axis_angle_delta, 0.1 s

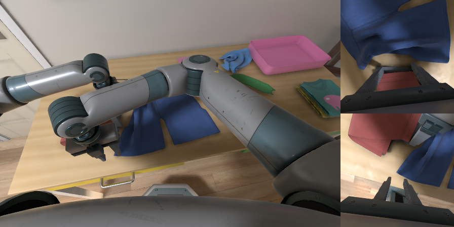R 292 214 826, 0 0 -100, 33 -94 0, 44. L 494 231 785, 1 0 -100, -100 -9 -1, 100. Base. Head 0 57. Camera 124 2 1358, 54 0 -84, 0 -100 0

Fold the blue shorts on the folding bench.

right position: 0.0 0.0 0.0
left position: -0.2 0.8 -0.2; rotation: 0.60 0.28 0.75 0.7; gripper: 10.0
base: 0.0 0.0 0.0
